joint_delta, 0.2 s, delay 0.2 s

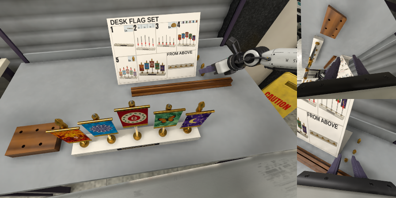R joints 86 60 -119 77 -79 18 -7, 627 -401 44, 61 20 -77, 31 -95 0, 41. L joints 84 93 -78 97 123 -68 -52, 462 411 263, 42 -53 -74, 78 62 0, 51. Torso joints 356. Base. Head -10 55. Camera 141 -12 554, 56 -10 -82, -17 -99 0

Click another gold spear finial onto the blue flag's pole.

R482490505486507489491500 B500500500
